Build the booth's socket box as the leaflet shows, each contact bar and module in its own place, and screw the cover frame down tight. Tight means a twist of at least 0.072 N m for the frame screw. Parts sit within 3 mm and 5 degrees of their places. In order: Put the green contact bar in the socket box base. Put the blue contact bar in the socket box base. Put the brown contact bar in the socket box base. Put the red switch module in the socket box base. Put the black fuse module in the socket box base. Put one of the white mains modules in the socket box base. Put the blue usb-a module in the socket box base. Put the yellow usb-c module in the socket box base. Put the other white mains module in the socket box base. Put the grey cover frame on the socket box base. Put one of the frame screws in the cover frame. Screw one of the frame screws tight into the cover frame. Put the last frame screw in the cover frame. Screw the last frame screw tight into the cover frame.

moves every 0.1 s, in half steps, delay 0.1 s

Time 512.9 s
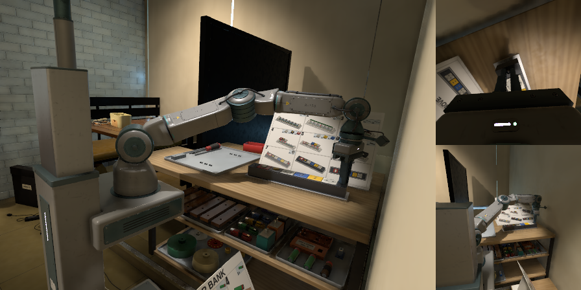C513 R604569437500600500424500435008e522514468

R499500498498572501500
R499500498500572500500
R499500498500572500500e503512508
R499500498500572500500
R498500501498572501500
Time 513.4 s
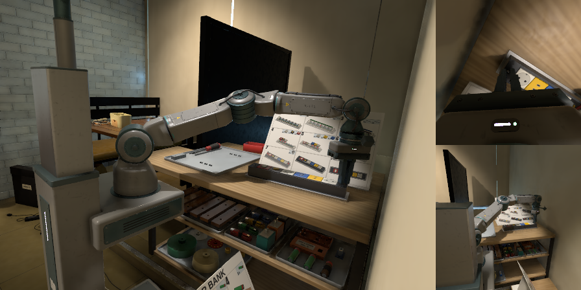C513 R604569437500600500400500498008e522515468

R498500501500570500500
R498500501500570500500
R498500501500570500500
R498500501500558500500
R500500500500542500500
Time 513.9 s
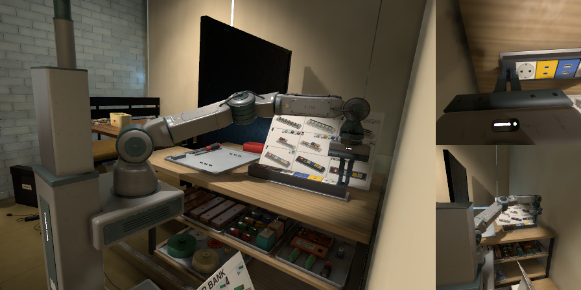C513 R604569437500600500417500556008e522516469

R500500500500524500500
hold
hold
hold
R500500500500500500514
R500500500500500500508
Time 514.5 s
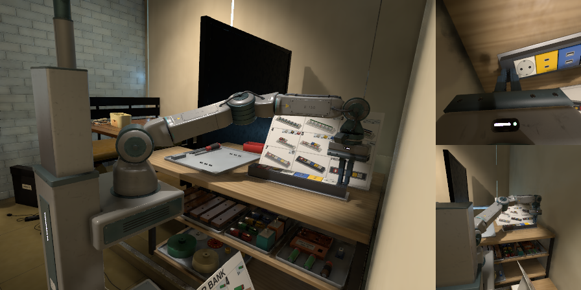C513 R604569437500600500426500568008e522517469

hold
hold
hold
hold
R500500500500478500500
R500500500500454500500e500502500
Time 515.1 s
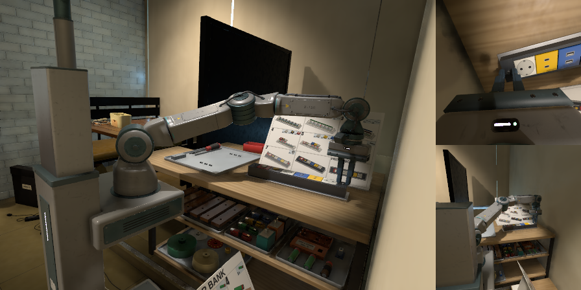C513 R604569437500600500426500568016e523517469

R500498500500426500500
R498500501500406500500
R499498498500394500500
R499500498500392500500e500494497
R500500500500392500500
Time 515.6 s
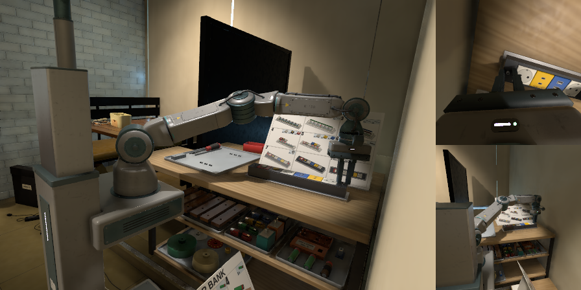C513 R604569437500600500400500510016e522515469

R500502503500392500500
R501498502500392500500
R500498500498392501500
R500498500498392501500e500494493
R500500500500392500500
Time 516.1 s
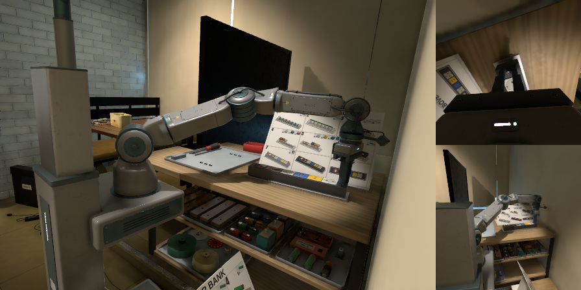C513 R604569437500600500433500426016e521513467

R500500500500392500500
R499500498500392500500e498492494
R498498501500392500500
R498500501500392500500
R500500500500392500500
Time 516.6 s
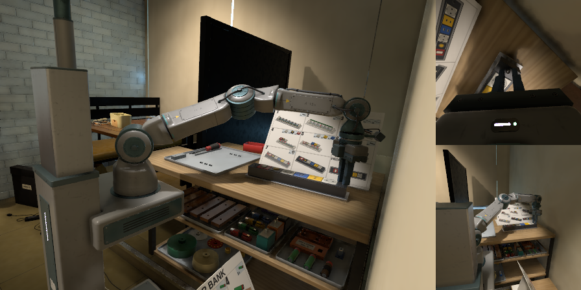C513 R604569437500600500520500402016e521511466

R500500500500392500500e500494493
R502498499500392500500
R500500500500394500500
R500500500500412500500
R498500501500436500500
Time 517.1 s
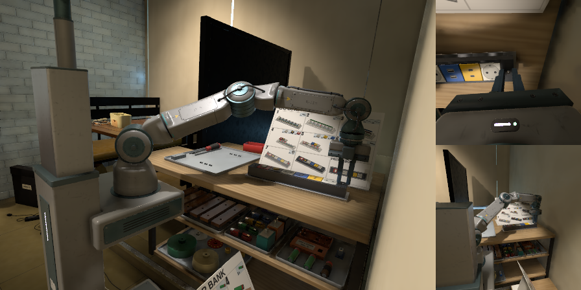C513 R604569437500600500591500458016e520509463

R501500502499464498500
R500498500
hold
R500500500500502500484
hold
